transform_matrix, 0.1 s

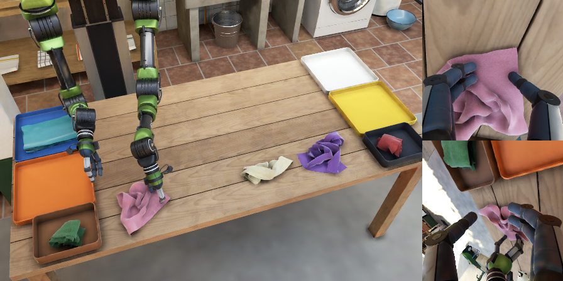R 706 -152 152, 58 1 -82, -79 25 -56, 50, tips 0 -34 146, 12 32 147, -12 33 147. L 783 70 27, 2 0 -100, 97 23 2, 51, tips 0 34 145, 12 -34 147, -12 -33 147. Base. Camera 1739 4 1393, -64 20 -74, 31 95 0
right matrix: -0.199 -0.793 0.575 0.706 -0.968 0.250 0.010 -0.152 -0.152 -0.555 -0.818 0.152; gripper: 0.050; thumb: 0.000 -0.034 0.146; index: 0.012 0.032 0.147; middle: -0.012 0.033 0.147
left matrix: -0.233 0.972 0.016 0.783 0.972 0.233 0.004 0.070 0.000 0.016 -1.000 0.027; gripper: 0.051; thumb: 0.000 0.034 0.145; index: 0.012 -0.034 0.147; middle: -0.012 -0.033 0.147
base: 0.000 0.000 0.000

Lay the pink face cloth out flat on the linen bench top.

right matrix: -0.199 -0.793 0.575 0.706 -0.968 0.250 0.009 -0.152 -0.151 -0.555 -0.818 0.152; thumb: 0.000 -0.035 0.145; index: 0.012 0.033 0.147
left matrix: -0.390 0.921 0.014 0.782 0.921 0.390 0.007 0.074 0.001 0.015 -1.000 0.025; index: 0.012 -0.033 0.147
